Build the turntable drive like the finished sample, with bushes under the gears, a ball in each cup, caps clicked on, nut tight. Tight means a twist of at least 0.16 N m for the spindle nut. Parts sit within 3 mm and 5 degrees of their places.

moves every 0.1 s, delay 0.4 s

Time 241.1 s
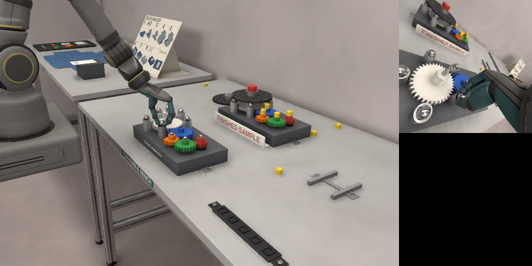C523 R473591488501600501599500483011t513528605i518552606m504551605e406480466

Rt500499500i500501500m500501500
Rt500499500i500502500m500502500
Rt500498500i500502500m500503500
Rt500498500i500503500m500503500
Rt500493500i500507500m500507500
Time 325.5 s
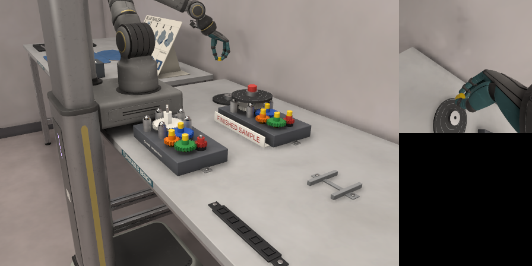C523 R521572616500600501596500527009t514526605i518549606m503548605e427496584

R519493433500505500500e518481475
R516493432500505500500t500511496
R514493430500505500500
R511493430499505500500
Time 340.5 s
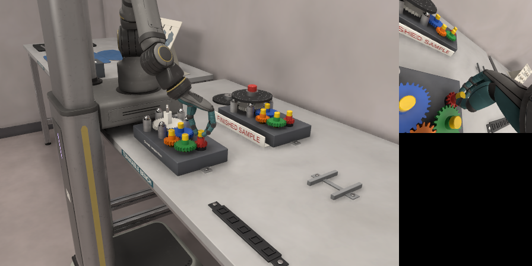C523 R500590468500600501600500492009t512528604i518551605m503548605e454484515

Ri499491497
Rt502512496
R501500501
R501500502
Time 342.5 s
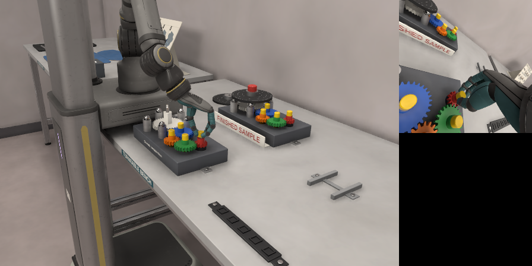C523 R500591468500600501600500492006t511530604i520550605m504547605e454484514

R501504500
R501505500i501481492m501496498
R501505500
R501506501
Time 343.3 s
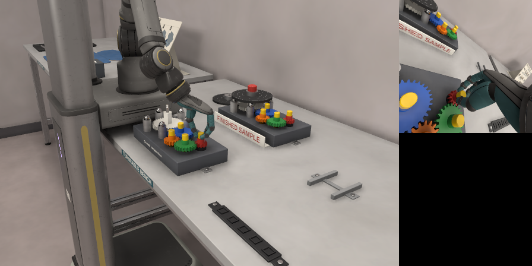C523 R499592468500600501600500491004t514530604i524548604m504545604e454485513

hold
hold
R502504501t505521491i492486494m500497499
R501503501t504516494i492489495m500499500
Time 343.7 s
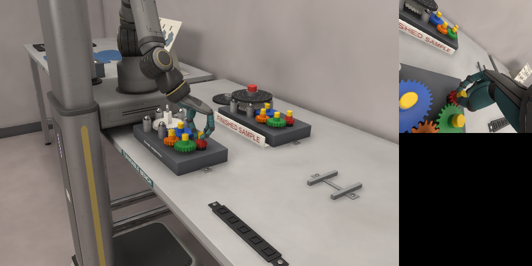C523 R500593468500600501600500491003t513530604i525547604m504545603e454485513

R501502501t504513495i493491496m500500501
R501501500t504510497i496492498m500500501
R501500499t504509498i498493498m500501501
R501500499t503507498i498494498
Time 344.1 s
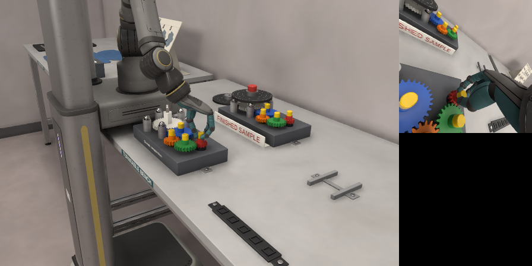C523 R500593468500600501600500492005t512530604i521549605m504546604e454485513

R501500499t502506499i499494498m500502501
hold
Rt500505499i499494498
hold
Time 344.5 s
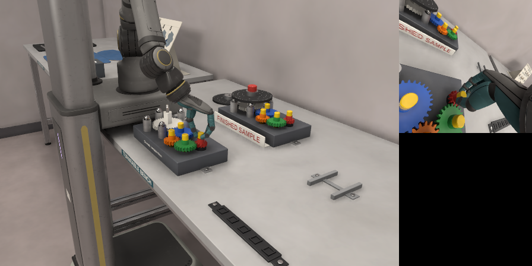C523 R500592468500600501600500492008t514529604i518552606m503546604e454485513

Rt500505499
Rt500504499i500495499
R501500500m500502501
R501499500t499504499
R501498500
hold
R501498499
hold
Rm500500499
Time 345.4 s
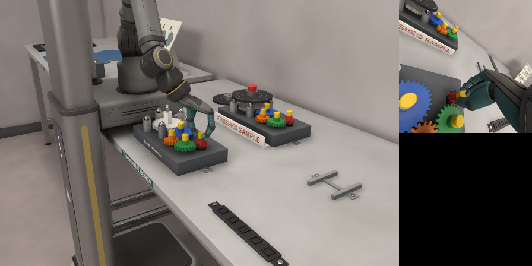C523 R500592468500600501600500492009t514528605i518553606m503548605e454485513

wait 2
Rt499502499i500497499
Rt500501500i500501500m500500501
Rt500499500m500501501
Rt500498500i500502500m500502501
Rt500498500i500502500m500503500
Rt500497500i500503500m500504500
Rt500493500i500507500m500509500
Rt499493499i500505499m500508500
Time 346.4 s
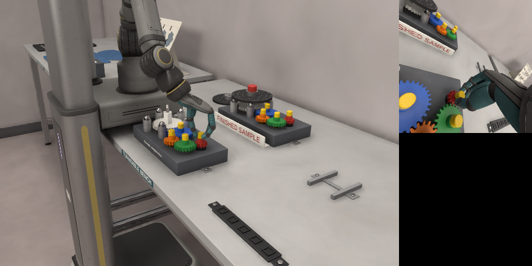C523 R500592468500600501600500492013t514526605i518554606m503549605e454484514

Ri500503499m500506500
Rt499498500
hold
Ri500499500
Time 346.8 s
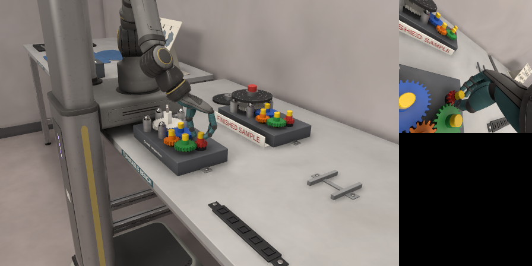C523 R500592468500600501600500492025t514521605i518560606m503557605e454484514

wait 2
R501496501
R501491501
R500484501
R500481501
R500484501
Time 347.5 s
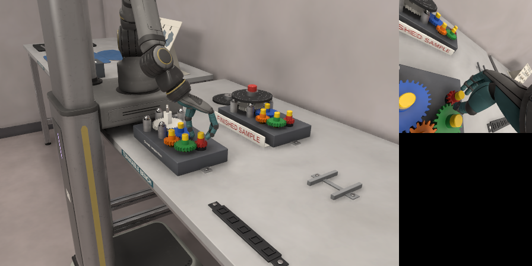C523 R500591468500600501600500492028t513519605i518559605m503559605e454484514

hold
hold
hold
hold
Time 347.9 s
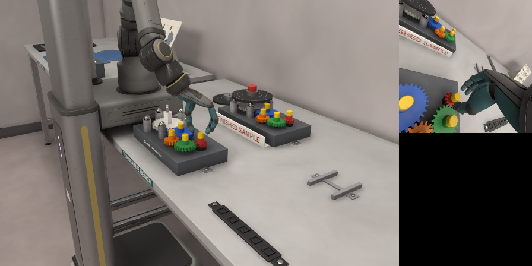C523 R500586468500600501600500492028t513519605i518559605m503559605e454483517

R502495501t500498500i500502500m500502500
R503490502t500493500i500508500m500508500
R508483505t500487500i500513500m500513500
R513479509t500483500i500517500m500517500
R522477516
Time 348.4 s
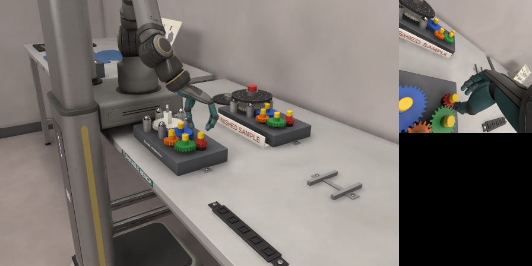C523 R500585468500600501600500492029t513518605i518560605m503560605e454482518

R530478523500499500500
R539480531500497500500
R545482538500494500500
R549485542500491500500
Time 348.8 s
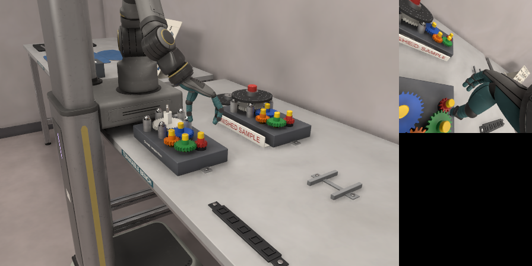C523 R503579470500600501600500492061t513503605i518577605m503576606e454480523

R550488546500488500500
R547489549500485499500
R542490553500484499500
R535491559500482499500
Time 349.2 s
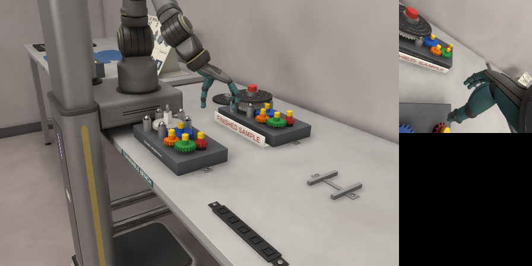C523 R515574481500600501600500497066t513500605i518579605m503579605e455479530

R528492564500481500500
R521495567500480500500
R515497568500479500500
R511497569501479500500
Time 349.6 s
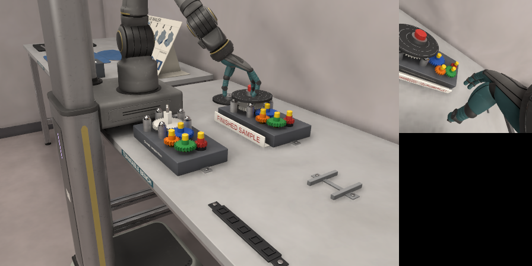C523 R529570497500600500599500513066t513500605i518579605m503579605e456478534

R509495570501478500500
R507495570501478500500
R507495570500478500500
R506496569500478500500
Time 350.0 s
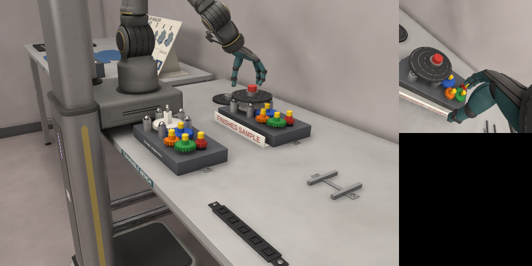C523 R535569518500600500594500535066t513500605i518579605m503579605e455478539

R506496569500478500500
R504499570501478500500
R502502570501478500500
R500507569501479500500
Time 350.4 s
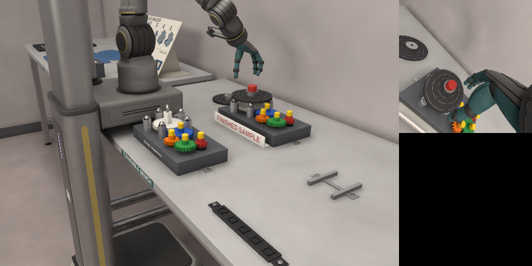C523 R536567540500600500583500556066t513500605i518579605m503579605e454477543

R498512567501480500500
R495517564501481500500e524504488
R492522562501482500500
R489527560501484500500
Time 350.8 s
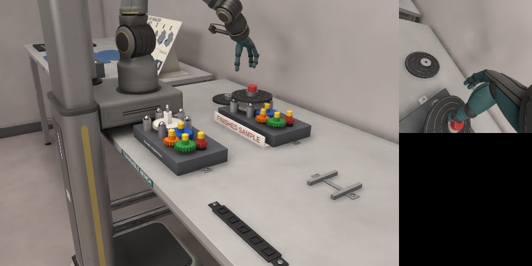C523 R537568562499600500567500574066t513500605i518579605m503579605e457478543

R487530559500486500500
R486536556500488500500
R486540551500491500500
R488543540501494499500
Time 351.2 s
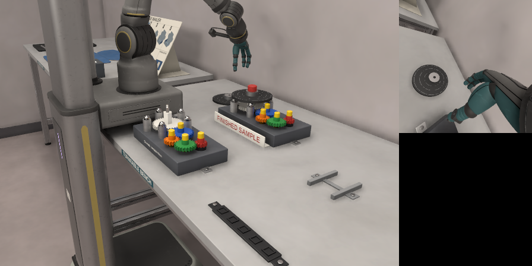C523 R534574582499600500551500586066t513500605i518579605m503579605e465479539

R491543529
R495539518
R498533511
R500525505500500500500
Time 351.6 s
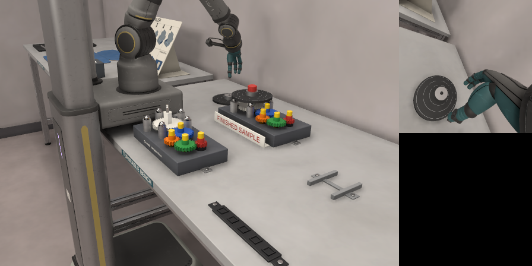C523 R530586599499600500541501591066t513500605i518579605m503579605e478485538

R501517502
R501510500
hold
hold
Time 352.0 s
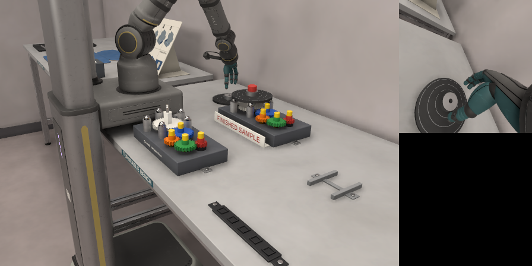C523 R529598603500600500540500592066t513500605i518579605m503579605e489492536

hold
hold
hold
hold
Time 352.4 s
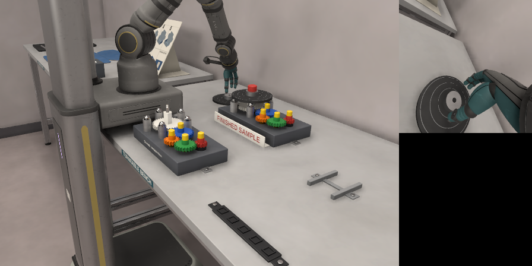C523 R529600603500600500540500592066t513500605i518579605m503579605e492494536

R500500499
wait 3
R500502499
R501505499
R500510498
R500514499
R499516499
R499516499
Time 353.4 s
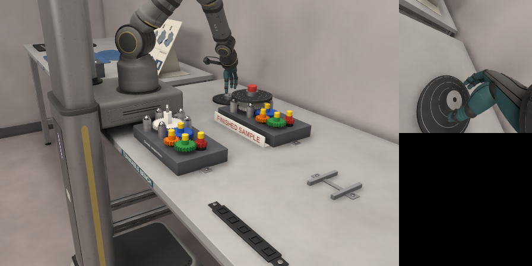C523 R529601603499600500540500592066t513500605i518579605m503579605e492495535

R500513499
R500509499
hold
hold
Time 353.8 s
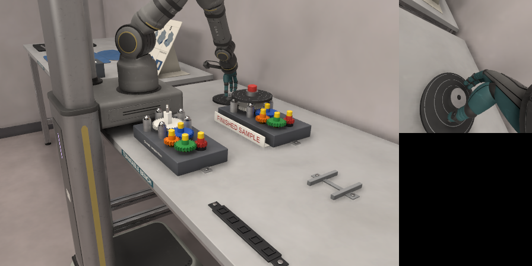C523 R528605603499600500540500592066t513500605i518579605m503579605e496498533

hold
hold
Rt500503500i499495500m500495500
R500499501
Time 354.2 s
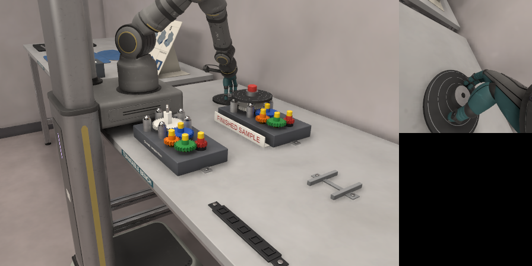C523 R528608603500600500540500592066t513500605i518579605m503579605e497501532

Ri500495500m500495500
Rt500502500i500495500m500495500
Rt500502500i500495500m500495500
Ri500495500m500495500
R500500500t500502500i500495500m500495500
Rt500502500i500495500m500495500
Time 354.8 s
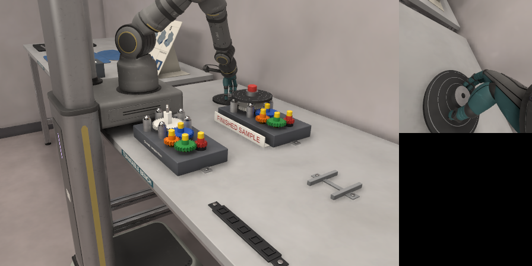C523 R528608603499600500540500592057t513503605i518573605m503573605e497500533

Rt500502500i500495500m500495500
Rt500502500i500495500m500494500
Rt500502500i500501500m500494500
Rt500503500i500502500m500494500
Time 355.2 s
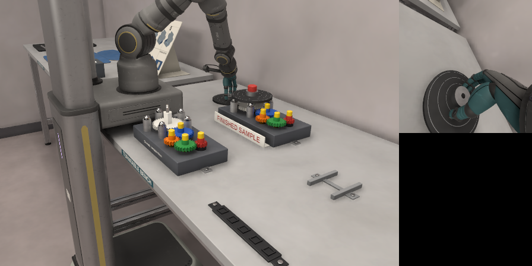C523 R528608603500600500540500592049t513505605i518567605m503567606e497500533

Rm500499500
Rt500503500
Rt500503499
Rt500504500
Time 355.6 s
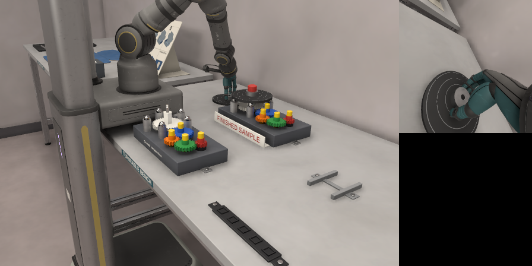C523 R528608603499600500540500592043t513507605i518565605m503561606e497500533

Rt500505500
Rt500504500i500497500m500498499
Rt500510498i500493499m500495498
Rt501516497i500489498m500493498
Rt501517497i500490498m500493498
Rt501518497i500490499m501490498
Rt500512498i499494499m501492498
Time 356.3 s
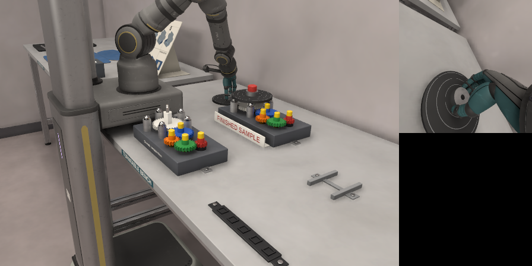C523 R528608603499600500540500592037t513513605i518563605m503561605e497500533

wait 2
R500497500
R500493500
R500488500
R499482500
R500476500
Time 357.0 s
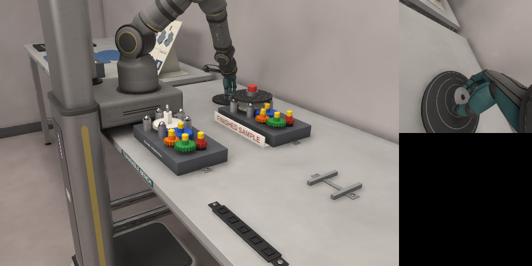C523 R528608603500600500540500592035t513513604i517561605m503560606e497500533

R500470500t500514498i500494499
R501464501t500516498i500493499m500492498
R501460501t500517497i500492499m500491498
R501458501t500518496i500491498m500491497
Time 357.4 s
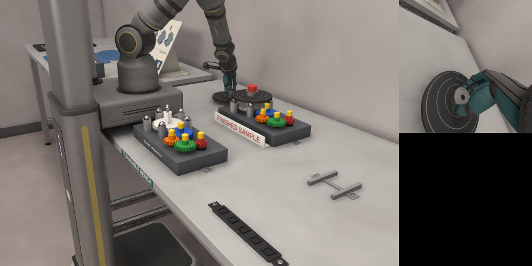C523 R528603603499600500540500592035t513513604i517561605m503560606e494496534

R501458500
R500461500m501490497
R500465500
R500472500
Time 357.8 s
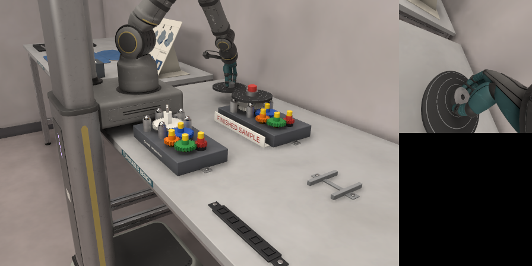C523 R528592603500600500540500592034t513514605i518561605m503560606e484488538

R501478499
R501484499
R501489499
R501493499
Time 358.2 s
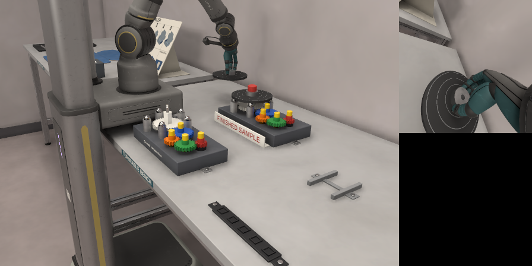C523 R528580603500600500540500592034t513514604i518560605m504560606e474482541

hold
hold
hold
hold
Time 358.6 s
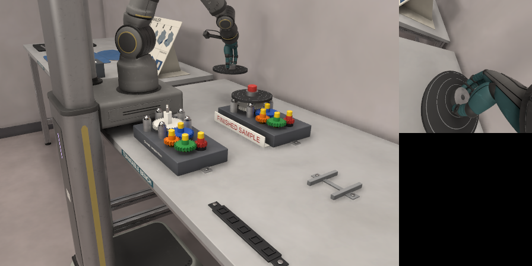C523 R528576603500600500540500592034t513514604i518560605m504560606e470481542

B498500500
B490500500
B479500500
B467500500
B456500500
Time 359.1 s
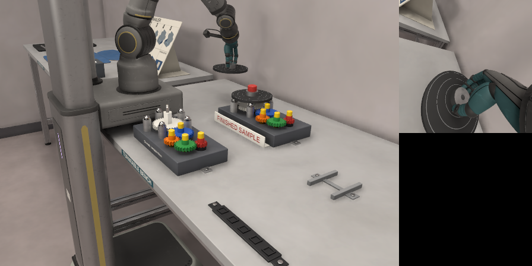C523 R528576603499600500540500592034t513514604i518560605m504560606e470481542

B447500500
B439500500
B434500500
B430500500
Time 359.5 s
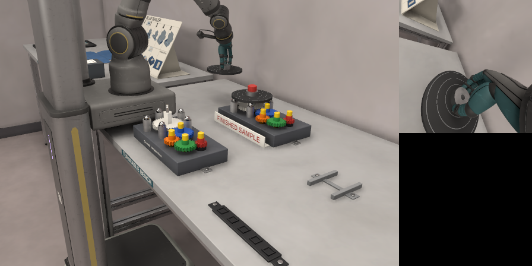C523 R519576597499600500540500592034t513514604i518560605m504560606e460481536

B428500500
B427500500
B429500500
B434500500
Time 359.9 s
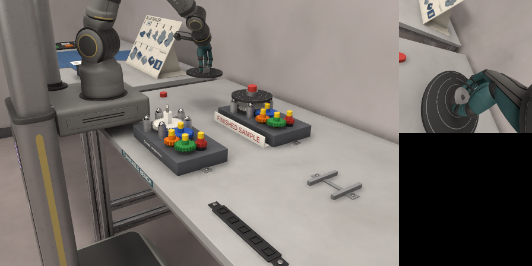C523 R497576583499600500540500592034t513514604i518560605m504560606e438481522

B440500500
B448500499
B457500499
B468500500
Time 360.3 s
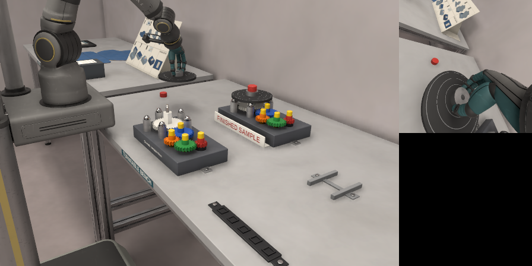C523 R472576568500600500540500592034t513514604i518560605m504560606e415481507

B479500501
hold
hold
hold
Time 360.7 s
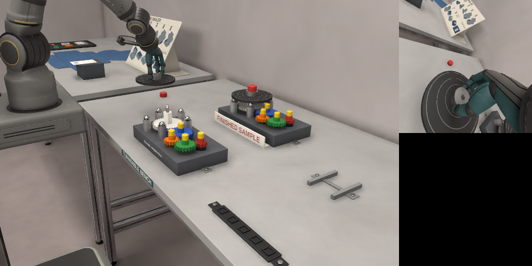C523 R457576558500600500540500592034t513514604i518560605m504560606e399481497

hold
hold
hold
hold
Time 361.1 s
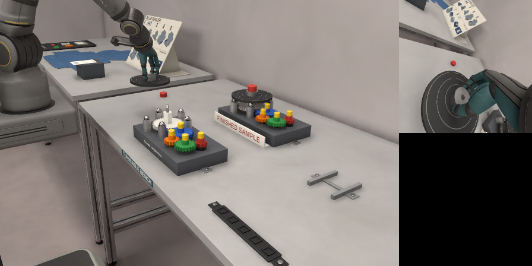C523 R456576557499600500540500592034t513514604i518560605m504560606e397481496

R502499497
R503499493500501500500
R505499487500502500500
R506499481500504500500
R509499474500506500500
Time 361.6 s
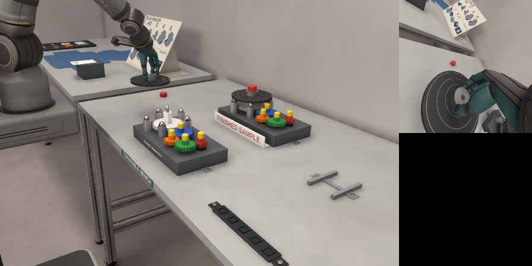C523 R456576557500600500540500592034t513514604i518560605m504560606e397481496

R511500467500508500500
R514498460500511500500
R516497454499513499500
R517496450499516499500
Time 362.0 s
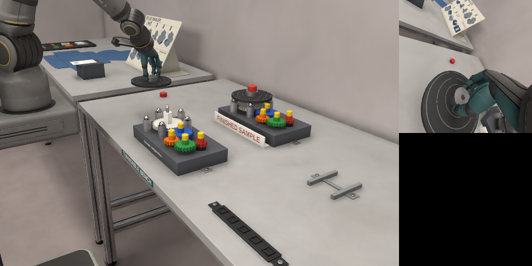C523 R457576552500600500543500590034t513514604i518560605m504560606e396480495

R518496446499519499500
R520495442499521499500
R522495440499521499500
R522495442500519499500
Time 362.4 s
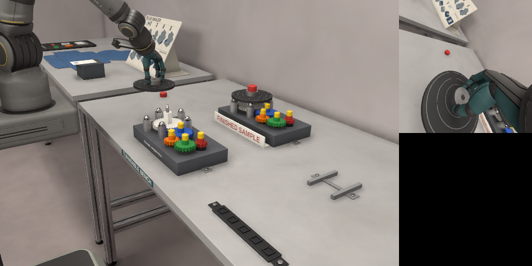C523 R462575539500600500554500584034t513514604i518560605m504560606e393479494

R520497446500517500500
R517499453500513500500
R515500460499511500500
R513503469499508500500
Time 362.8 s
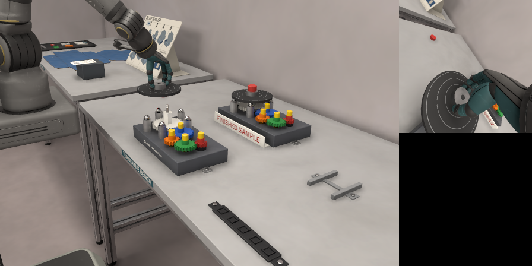C523 R469574521501600500571499570034t513514604i518560605m504560606e390479493

R510506476499506500500
R506509485
R503509492500502499500
R501506497
